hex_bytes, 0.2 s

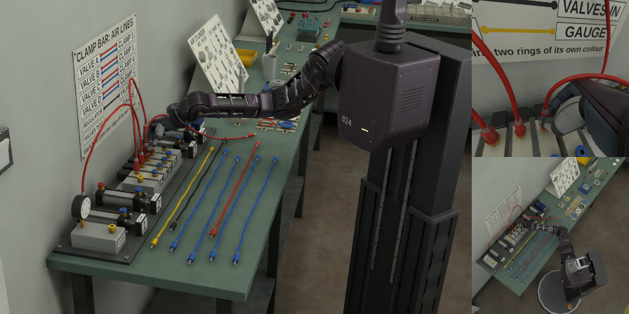R -235 824 1704, -43 81 -39, -67 0 75, 2, tips 14 29 104, 13 49 105, 6 37 55, -8 34 50, -17 32 46. Base. Camera 924, 1 45 89, 100 -3 0

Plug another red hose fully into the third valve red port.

7E780981C800800800FFF800800800800800800800800800800800800800800800800800800
